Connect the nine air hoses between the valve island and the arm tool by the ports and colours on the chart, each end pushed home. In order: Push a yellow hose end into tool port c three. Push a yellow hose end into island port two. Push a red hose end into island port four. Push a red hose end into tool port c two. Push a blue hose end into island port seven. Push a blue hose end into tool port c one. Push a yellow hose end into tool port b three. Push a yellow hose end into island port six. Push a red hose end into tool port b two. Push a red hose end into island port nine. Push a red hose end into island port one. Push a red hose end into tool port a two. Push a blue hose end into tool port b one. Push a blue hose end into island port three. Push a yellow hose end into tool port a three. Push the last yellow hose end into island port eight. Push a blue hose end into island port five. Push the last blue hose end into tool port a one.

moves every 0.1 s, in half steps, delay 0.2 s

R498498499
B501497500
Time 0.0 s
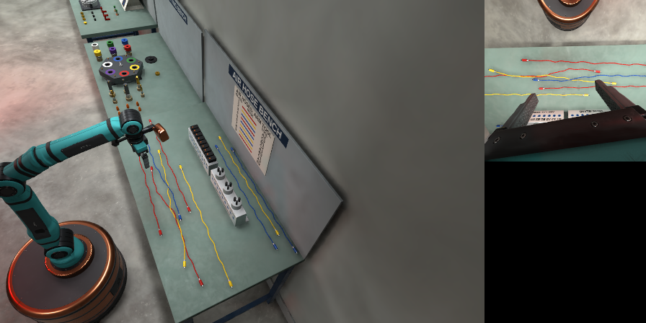C550 R406779474500600500438500578110

B504489500
R498498499 B508477500
B513465500
B517455500
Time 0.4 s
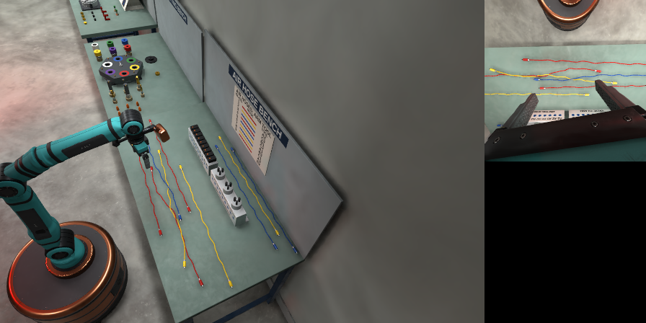C550 R409779472500600500438500578110

B520447500
B522441500
B523436500
B524434500
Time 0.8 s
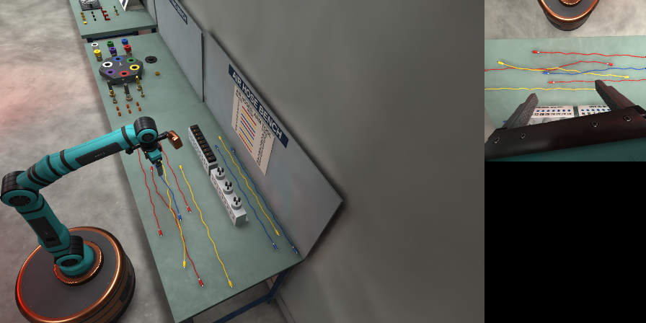C550 R431779459500600500438500578110

B524434500
B523437499
B521442499
B519449500
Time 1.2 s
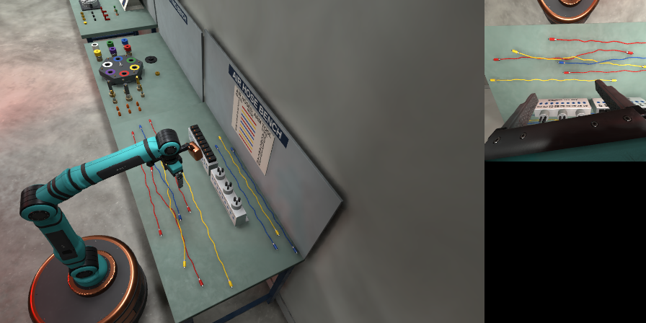C550 R453779446500600500438500578110

B516457500
B512468500
B508479500
hold
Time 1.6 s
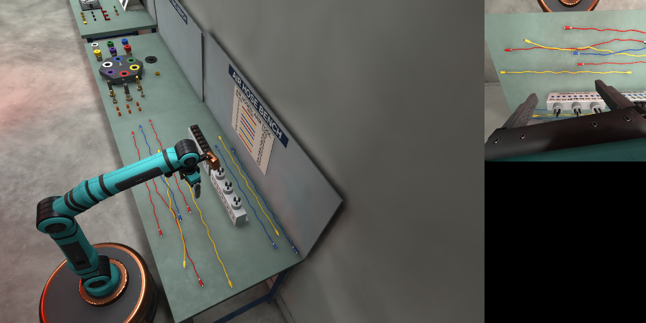C550 R469779436499600500438499578110

hold
hold
hold
hold
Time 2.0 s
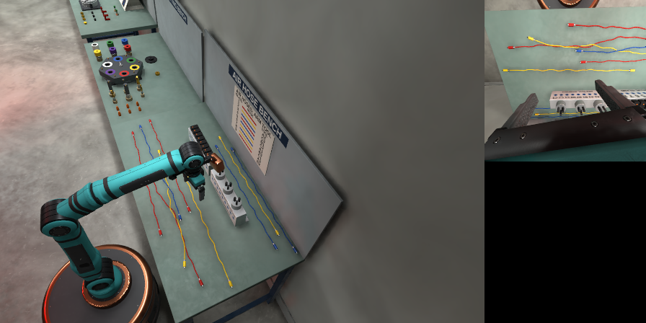C550 R471779435500600500438500578110

hold
hold
R506504485500502500494
R516514468501504498484
R531526446503514495500
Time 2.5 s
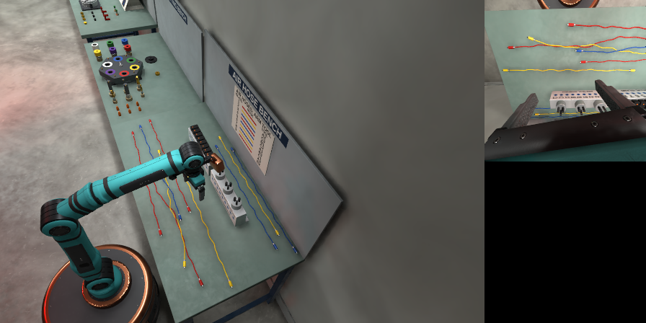C550 R471779435500600500438500578109

R539534432505526491491
R543540425508536486500
R543542425509542484492
R541544429508546482500
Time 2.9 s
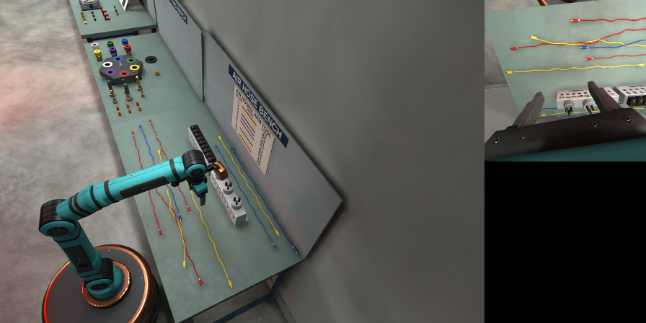C550 R478785424504600503449499586077

R540544431507548481491
R539544432505548480500
R539546432505548480491
R539546432503548479500
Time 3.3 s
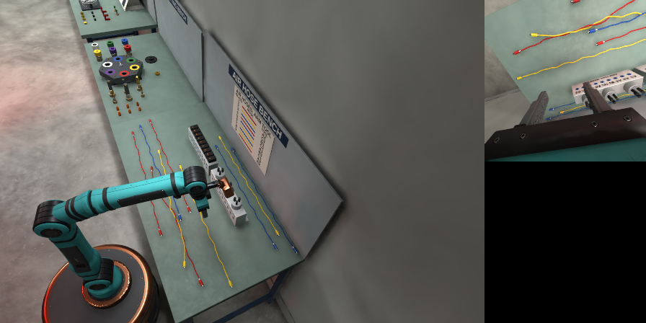C550 R484791415513599505469499595068

R539546432503548479491
R539546432500548479500
R538548434500548479491
R538550434498548480500
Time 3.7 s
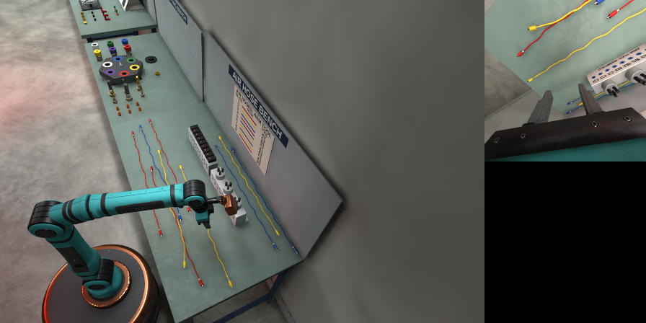C550 R490799405524597502494499600050

R540550435496548479492
R539550437494548478500
R538552439493548480493
R538552439493548480500
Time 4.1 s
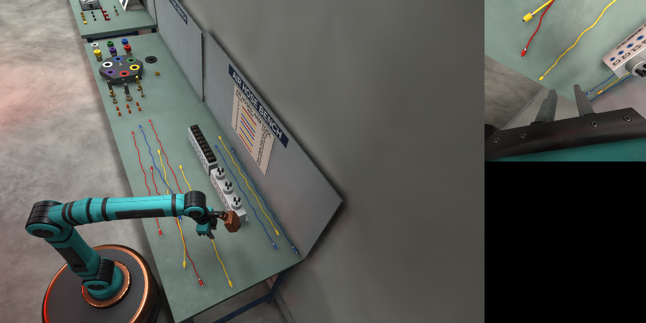C550 R497808393534594492523500597026

R536554438492548482500
R538554439490548481500
R538556439489548482500
R537556440488548481500
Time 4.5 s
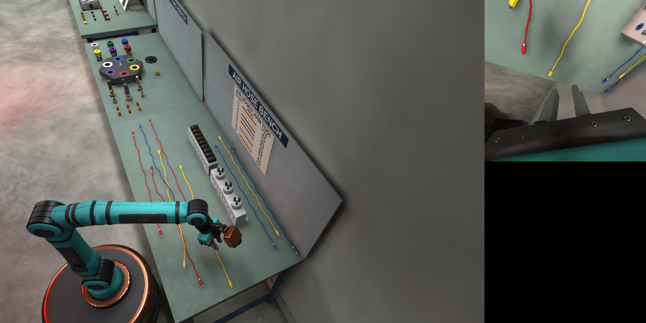C550 R503816385539590481544500590026

R537558440487548483500
R534560441487548483500
R535562444486548485500
R533564447483548486500
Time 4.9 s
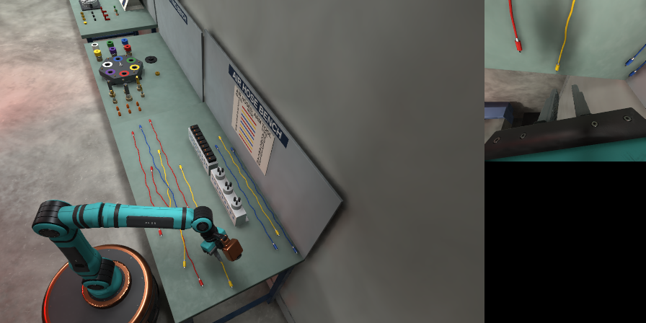C550 R510827374540584463568500573026

R532566449482548487500
R530572452484546488500
R529576454484542491500
R524574463488532493500
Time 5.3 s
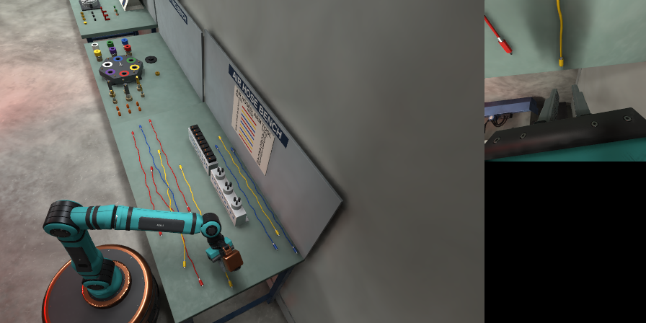C550 R514836367535579449583500556026

R517566471491520495500
R510550483495510497500
R503534490
R500520496
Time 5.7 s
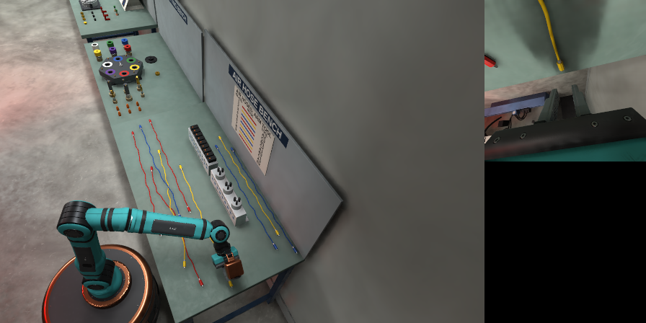C550 R518847362529575440590500544026

R498512499
R498506499
hold
hold
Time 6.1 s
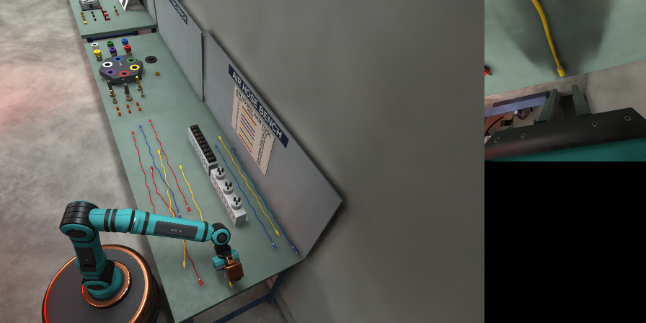C550 R518850361529574440590500543026

hold
hold
hold
R497496501
R496494500
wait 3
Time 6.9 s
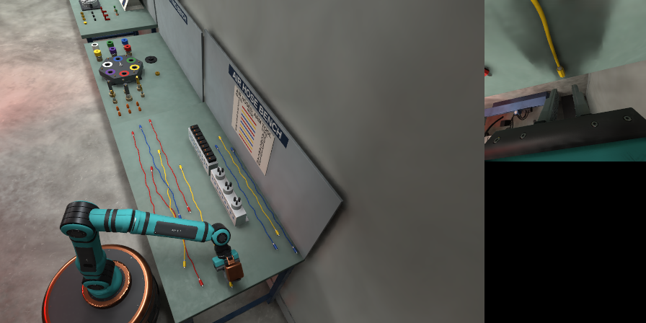C550 R518850361529574440590500543026

hold
R497514501
R496528500
R496542500
R496544500
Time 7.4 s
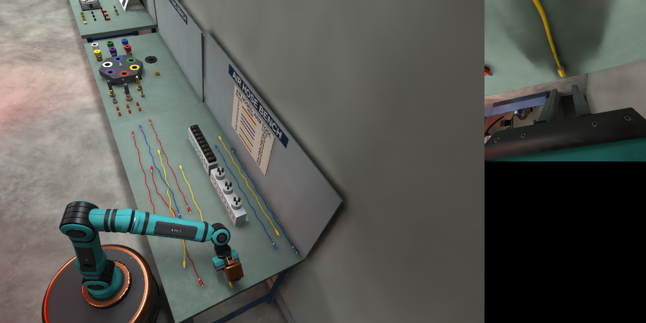C550 R518851361529574440590500543026

R496538500
R496532500
R496522500
R497514501
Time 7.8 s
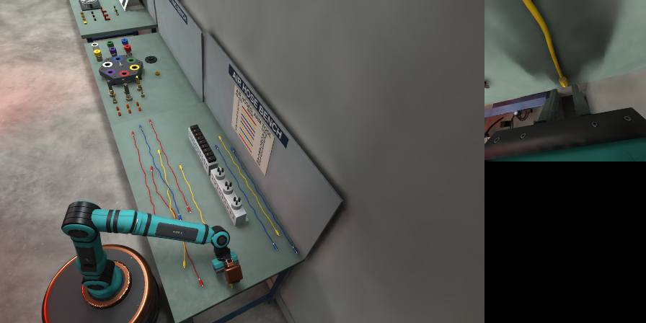C550 R518858361529574440590500543026

R497508501
hold
hold
R497496501500500500474
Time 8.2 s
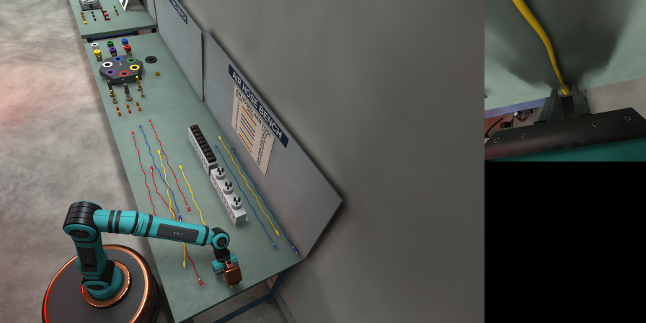C550 R518861361529574440590500543026

hold
hold
hold
R497494501
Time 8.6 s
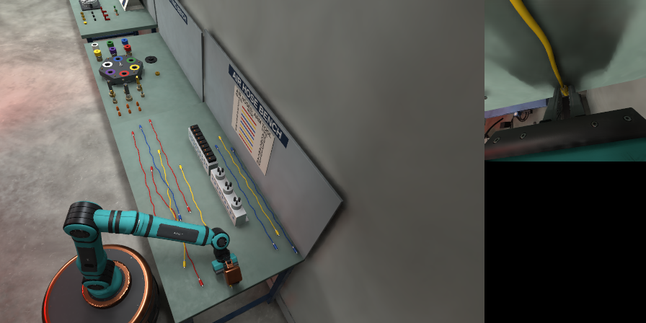C550 R518861361529574440590500543012

R497480505
R496462511500498500500
R490440526500490500500
R485426542500478500500
R480426555500466500500
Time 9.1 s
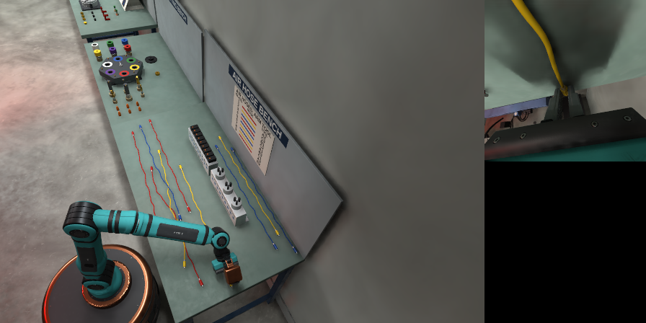C550 R518858362529574440590500543012

R478434563501456498500
R477446565501450498500
R476454569501446498500
R476462574501446498500
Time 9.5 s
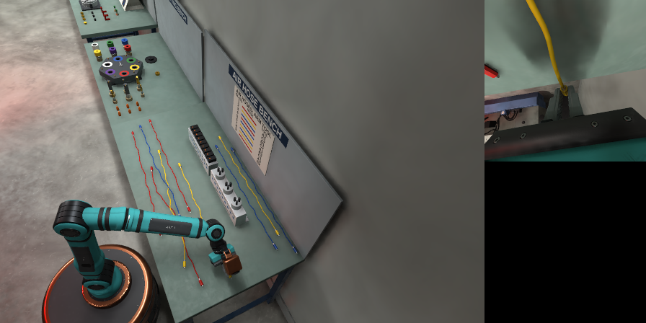C550 R514847371541574447579500561012

R474468577500446500500
R473472579501446498500
R472478581501446498500
R474482582503446499500
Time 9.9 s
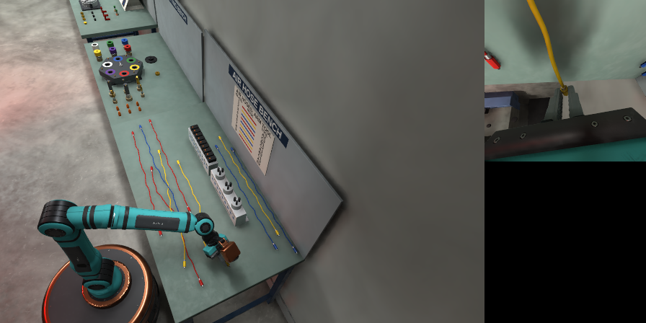C550 R511842381553574459561500579012

R476486581502446501500
R478490582502446501500
R478492582500446500500
R480494583501446498500
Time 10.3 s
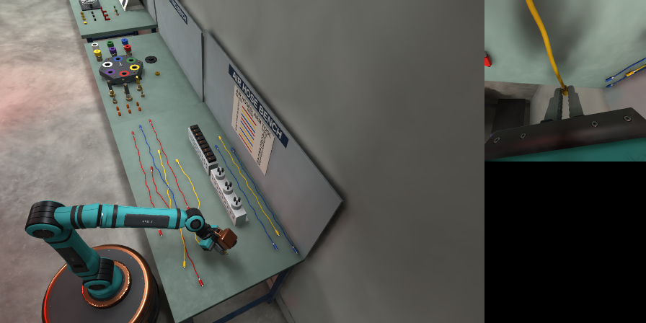C550 R508840394562574476536500593012

R480498583503446499500
R483504582503446499500
R484506583503446499500
R489510584502446501500
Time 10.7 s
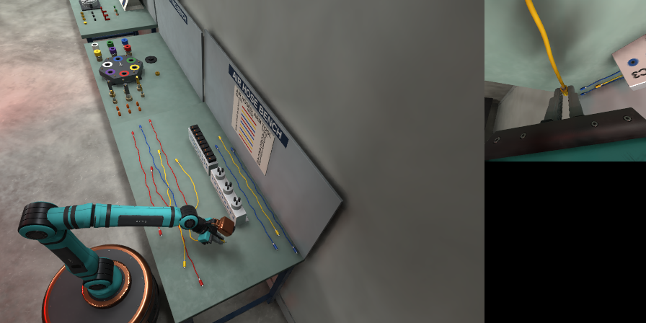C550 R504839408567574497505500600012

R492512583502446501500
R497516581502446501500
R502520577501448498500
R508524574501456498500
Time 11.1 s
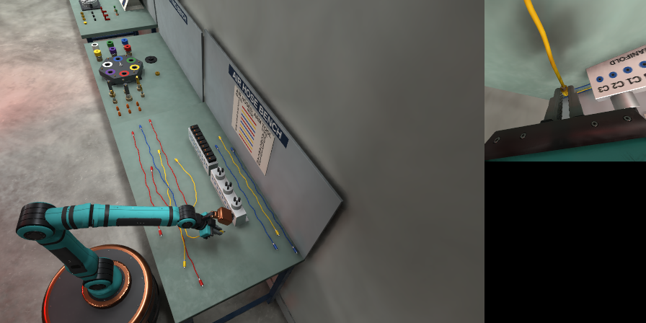C550 R503841419565575513480500598012

R513526570503466499500
R519530559502478501500
R522530550
R521526535
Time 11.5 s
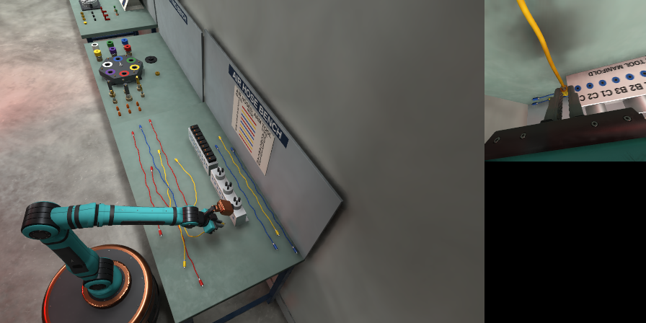C550 R504845431561574528458500591012

R518520524
R514512512
R508506507
hold
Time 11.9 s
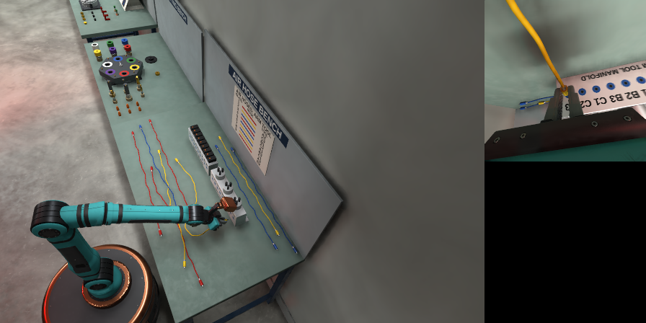C550 R508849436559575530455500589012

hold
hold
hold
R500498500
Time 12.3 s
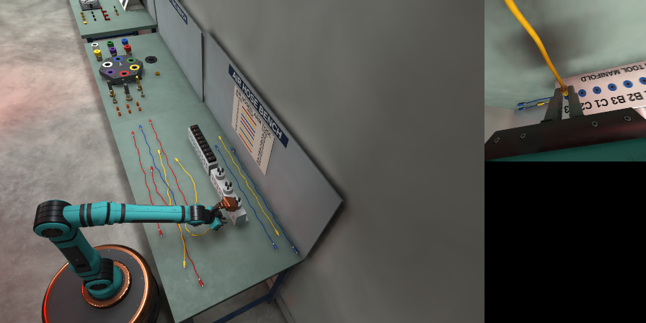C550 R509850437560574530455500589012

R503498502
R509498505
R510498506
R510498506
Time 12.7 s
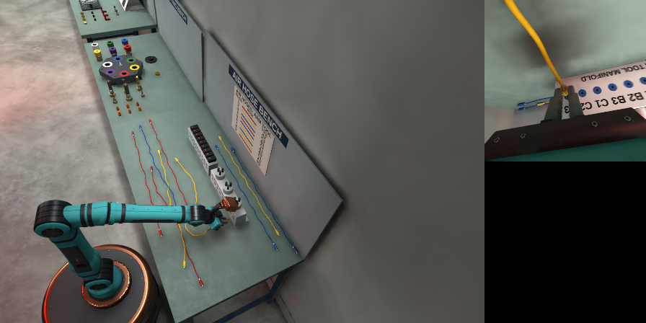C550 R510850437560574530455500589012

R510498506
R510498506
R512498507
R512498507
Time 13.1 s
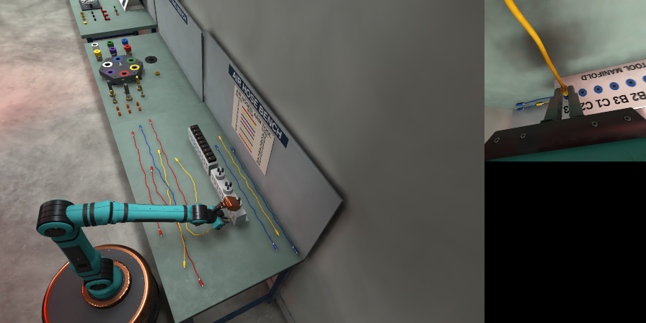C550 R512850438559575530455500589012

R512498507
R512498507
R512498507
R512498507
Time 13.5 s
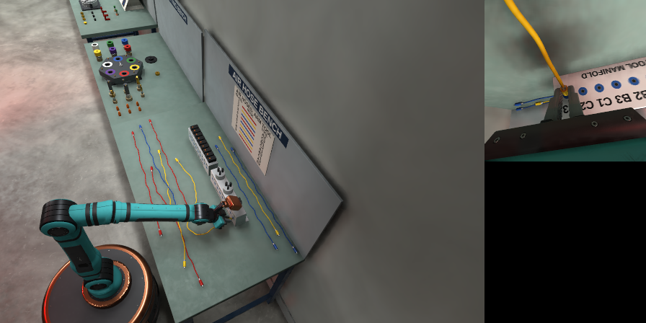C550 R514850440559574530455500589012

R512498507
R514498508
R514500508
R514500508
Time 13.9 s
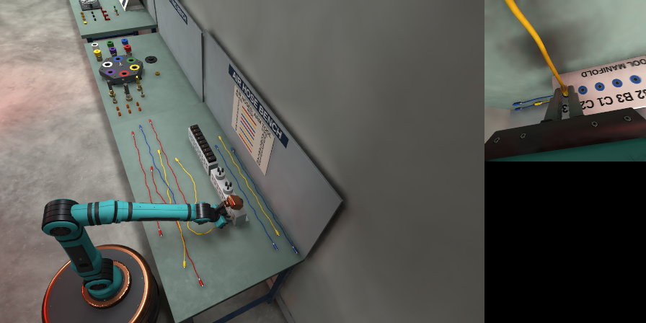C550 R515850440559575530455500589012

R512498507
R514498508
R498498499
hold
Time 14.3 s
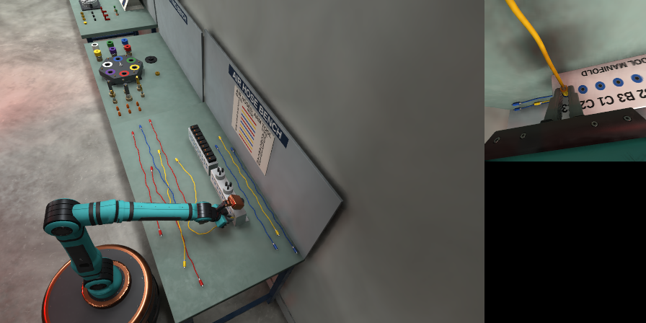C550 R516850440558576530455500589012

hold
hold
hold
hold
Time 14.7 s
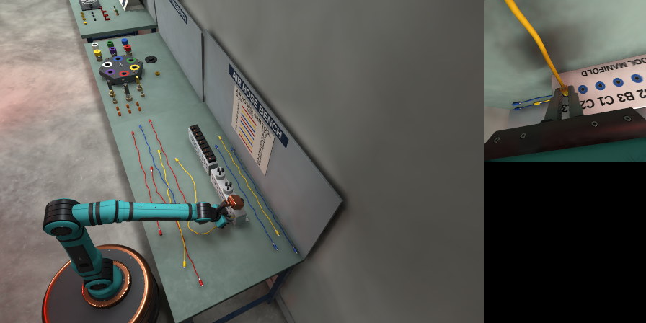C550 R516850440559575530455500589012

hold
R496498500
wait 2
R497498498500500500515
R497498498500500500509
hold
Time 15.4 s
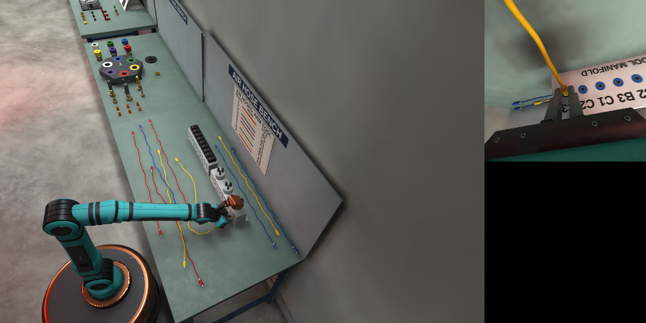C550 R516850440560574530455500589018

hold
R496494500
R486482501
R470466504
R444452521500494500500
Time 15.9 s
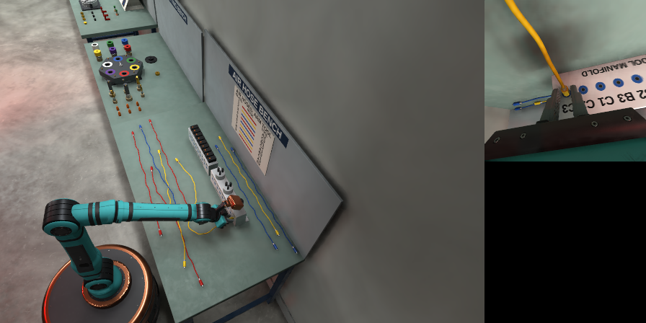C550 R515850440560574530455500589021

R422444543500484500504
R410448564500470500500
R408458576500460500500
R410468584500452500500
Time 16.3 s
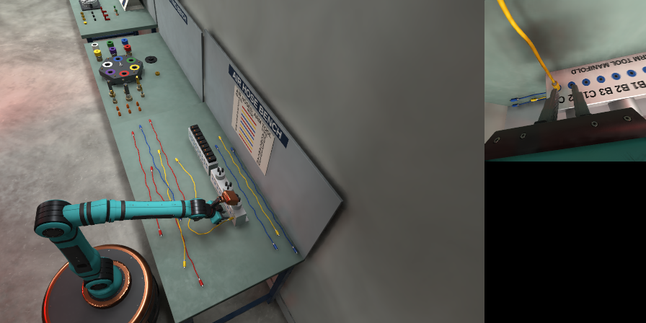C550 R505843445558574534449500586025

R412476588500448500500
R415482592502446501500
R417486593502444501503
R420490595502444501500
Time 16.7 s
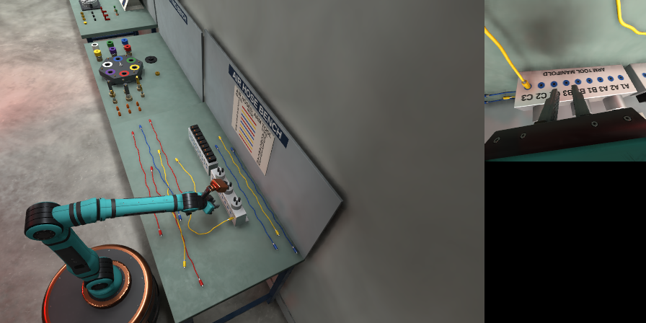C550 R492839458547574547429501570025

R422494596502444501496
R424496597502446501500
R424498597502446501500
R424498597502446501500
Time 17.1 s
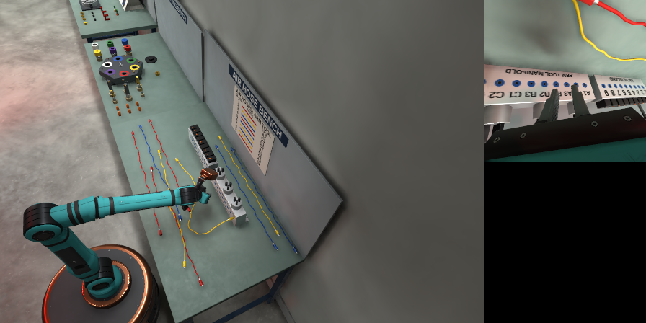C550 R480838473532575559412501547024

R425500598502444501500
R425500598502444501500
R427502599502444501505
R427504599502446501500
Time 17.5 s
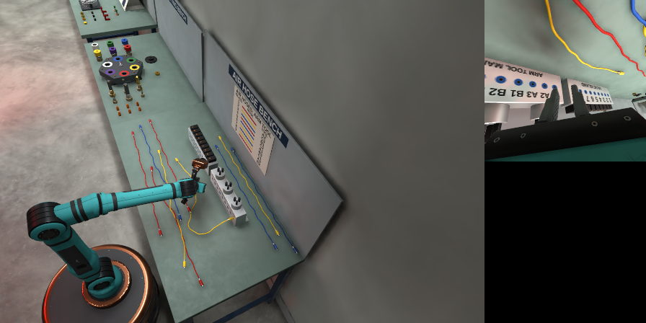C550 R469838488514575565402501520024

R429508600501446503500
R429508600501446503497
R428512602501444503500
R428512602502444501500
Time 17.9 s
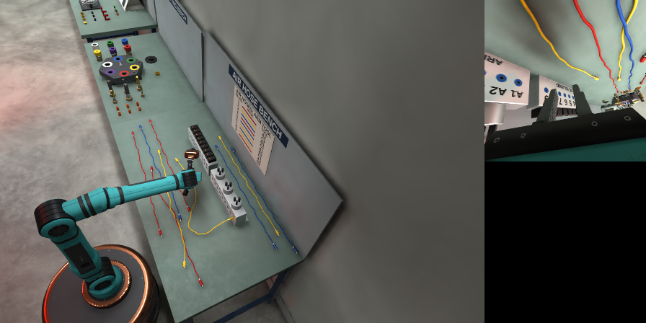C550 R458839503495575566400500492026

R428514602502444501500
R428516602502446501500
R431518601502446501500
R431524601502448501500
